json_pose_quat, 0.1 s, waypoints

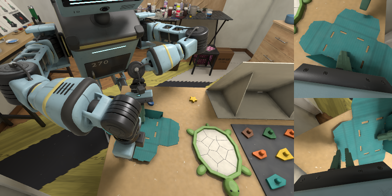R 631 -96 859, -9 9 -99, -75 66 12, 13. L 514 5 818, 58 -16 -80, -45 -88 -16, 0. Base. Camera 830 -160 1300, -61 36 -70, 49 87 2
{"right": {"position": [0.631, -0.096, 0.859], "rotation": [0.021, 0.411, -0.909, -0.058], "gripper": 0.013}, "left": {"position": [0.514, 0.005, 0.818], "rotation": [0.001, 0.915, -0.248, 0.319], "gripper": 0.000}, "base": [0.000, 0.000, 0.000]}

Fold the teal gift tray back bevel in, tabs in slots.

{"right": {"position": [0.630, -0.095, 0.829], "rotation": [0.035, 0.410, -0.908, -0.082], "gripper": 0.046}, "left": {"position": [0.514, 0.005, 0.807], "rotation": [0.000, 0.921, -0.244, 0.304]}, "base": [0.000, 0.000, -0.001]}
